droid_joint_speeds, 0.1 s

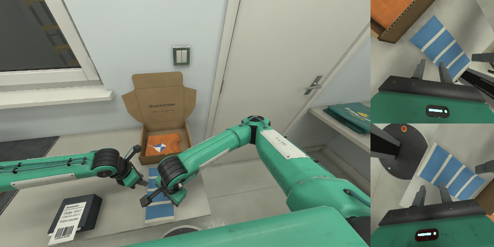R joints 71 17 -96 130 -113 85 -18, 302 28 87, -3 13 -99, 75 66 7, 36. L joints 78 55 -102 135 68 -60 29, 393 142 82, 7 -33 -94, -82 -56 14, 36. Torso joints 630. Base. Camera 137 -11 646, 72 -11 -68, -15 -99 0

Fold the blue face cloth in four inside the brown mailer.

[-0.14, 0.28, 0.10, 0.01, -0.14, -0.15, 0.36, 0.67, 0.05, -0.08, -0.06, 0.00, 0.03, -0.06, -0.54, 0.67, 0.000, 0.000, 0.000, 0.00]
